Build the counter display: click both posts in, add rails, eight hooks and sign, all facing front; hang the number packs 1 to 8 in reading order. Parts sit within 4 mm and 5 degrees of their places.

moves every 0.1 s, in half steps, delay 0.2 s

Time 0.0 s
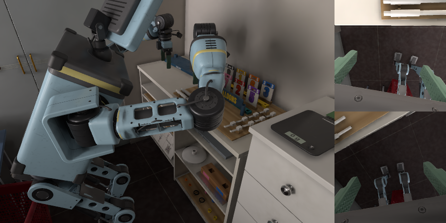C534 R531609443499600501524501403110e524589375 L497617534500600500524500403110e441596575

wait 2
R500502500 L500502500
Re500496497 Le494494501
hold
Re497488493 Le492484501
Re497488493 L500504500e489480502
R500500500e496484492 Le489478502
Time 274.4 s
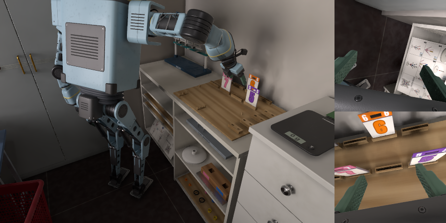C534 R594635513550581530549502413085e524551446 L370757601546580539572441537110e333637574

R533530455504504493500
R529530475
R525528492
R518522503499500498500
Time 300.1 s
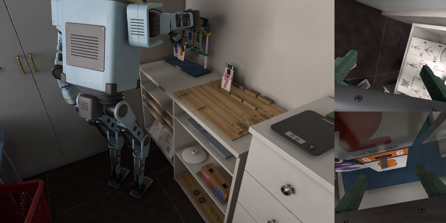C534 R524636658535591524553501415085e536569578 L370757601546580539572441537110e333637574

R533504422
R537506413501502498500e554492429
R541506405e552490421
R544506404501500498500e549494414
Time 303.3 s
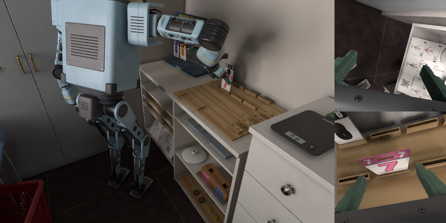C534 R582648542557576530547501412085e544562463 L371757601546580539572441537110e333637574

R505508503
R509516504502500499500
R511518505
R511518507
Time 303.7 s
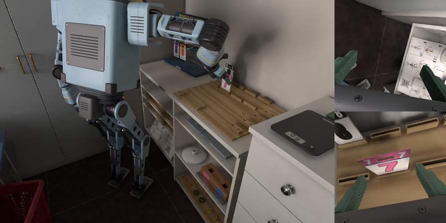C534 R582649543557576531547501412085e545562464 L370757601546580539572441537110e333637574

R509516506
R507512504
R508508502
R505508503
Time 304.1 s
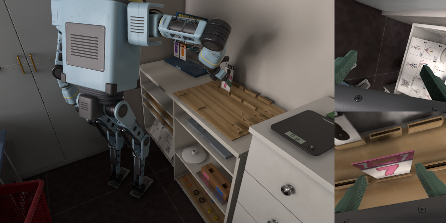C534 R584652544557576531547501411085e547563467 L371757601546580539572441537110e333637574

R503506503
R502502501
hold
hold
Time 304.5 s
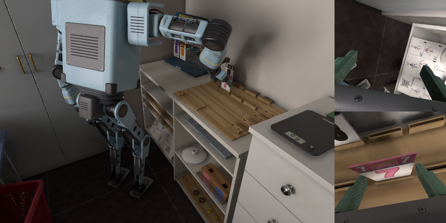C534 R586654544557576531546501411085e548564468 L371757601546580539572441537110e333637574

R500500500500500500460
R500500500500500500460
R500500500500500500460
R500500500500500500490
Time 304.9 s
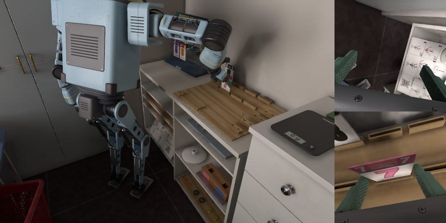C534 R586654544557576531546501411075e548564468 L370757601546580539572441537110e333637574

R500496500500500500490
R500490500500500500490
R500484500
R500478500
R500476500
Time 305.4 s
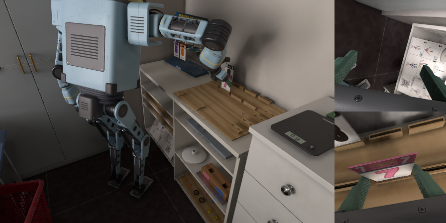C534 R586652544557576531546501411074e547563467 L371757601546580539572441537110e333637574

R500474500
R500478500e489502487
hold
hold
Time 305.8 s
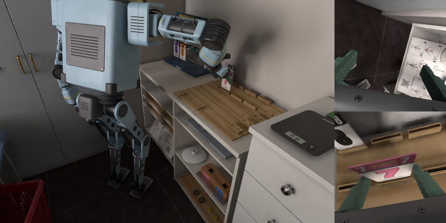C534 R585647544557576531547501412074e545562464 L371757601546580539572441537110e333637574

hold
hold
R495498511499500502500
R488496522
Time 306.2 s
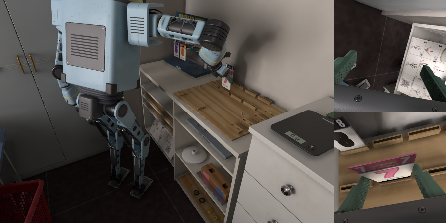C534 R585646544557576531547501412074e544563464 L371757601546580539572441537110e333637574

R480496536497500503500
R475494547497500503500
R468492560497498505500
R463490571497498505500
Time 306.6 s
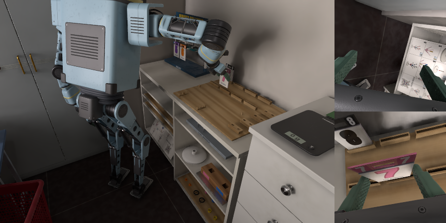C534 R581645552555578530547501412074e549563469 L370757601546580539572441537110e333637574

R456490580496498507500
R451488586496498507500
R448486588496498507500
R447484585497498505500
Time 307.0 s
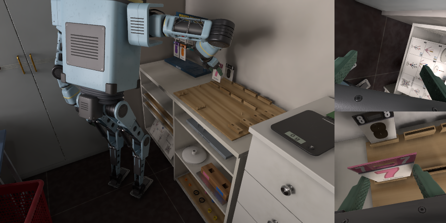C534 R574643566551581529548501412074e555565480 L370757601546580539572441537110e333637574

R447484583497496505500e524498597
R447484585497496505500
R447482585497498505500
R445484583497498505500
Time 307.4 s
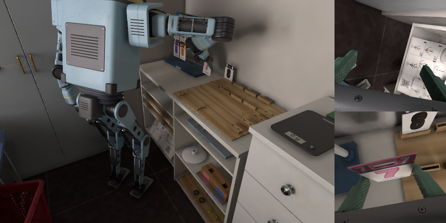C534 R562640585547584528550501413074e561566501 L371757601546580539572441537110e333637574

R445484583498498506500
R445484585498498506500e491492599
R445484585498498506500e484490599
R445484585498498506500e477492595
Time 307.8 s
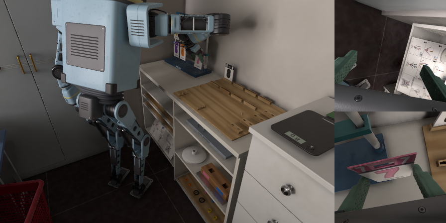C534 R548636606543587526551501414074e562565529 L370757601546580539572441537110e333637574

R448486581497498505500
R451484578497498505500
R456488567498498506500
R462486558499498504500
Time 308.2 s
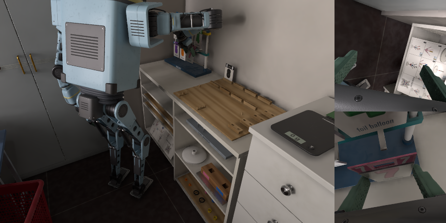C534 R538633622539589525552501415074e558564545 L371757601546580539572441537110e333637574

R469490546499500504500e475492547
R476492537499500504500
R482494528
R487496519
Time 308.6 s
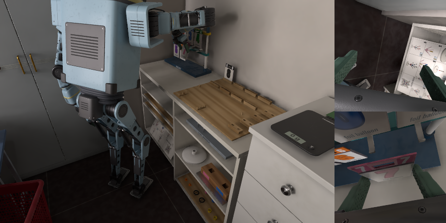C534 R530630634536590524553502415074e552564558 L371757601546580539572441537110e333637574

R493498511
hold
hold
hold
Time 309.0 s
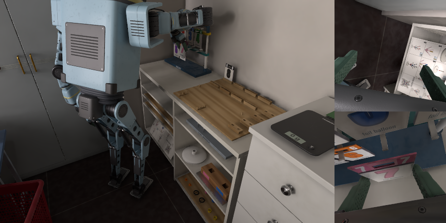C534 R528629638535591524553502415074e549563562 L370757601546580539572441537110e333637574

hold
R502514501
R504528501
R506542502
R505544503
R507538504
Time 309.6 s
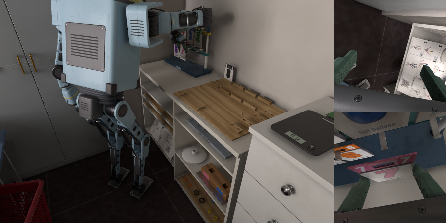C534 R528634638535591523553502415074e549566563 L370757601546580539572441537110e333637574

R509526506
R511516507
R514506508
R516502508498500499500
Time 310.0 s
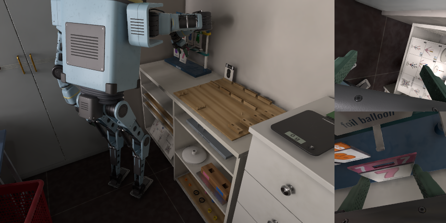C534 R530641639535591524553502415074e548570563 L371757601546580539572441537110e333637574

R516500510
R514500510e499492504
R514500510
R514500510
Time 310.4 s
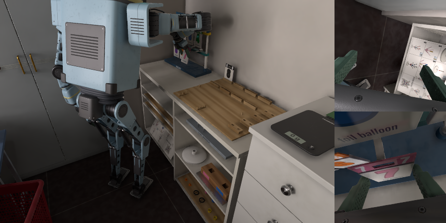C534 R533642641535591523553501415074e548570564 L370757601546580539572441537110e333637574

R514502508
R511508507
R509512504
R505508503
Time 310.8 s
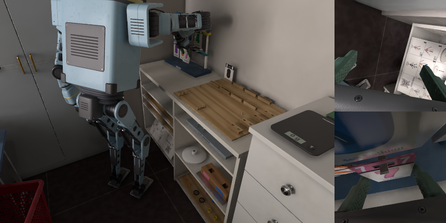C534 R536642643535591523553501415074e547569564 L370757601546580539572441537110e333637574

R502502501
hold
hold
hold
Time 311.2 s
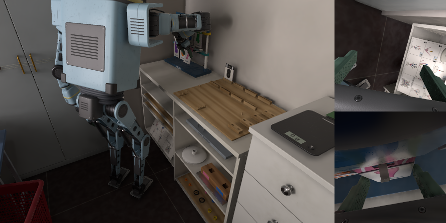C534 R537643644535591523553501415074e547570564 L370757601546580539572441537110e333637574

R500500500500500500514
R500500500500500500511
hold
hold
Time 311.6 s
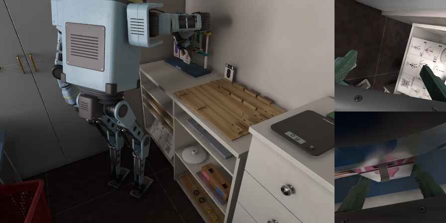C534 R537643644535591523553501415081e547570564 L370757601546580539572441537110e333637574

hold
hold
R500498500
R497490497
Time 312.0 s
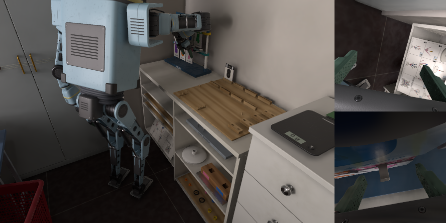C534 R537643644535591523553501415085e547570564 L370757601546580539572441537110e333637574

R491478494
R487468493
R486466490
R494476482
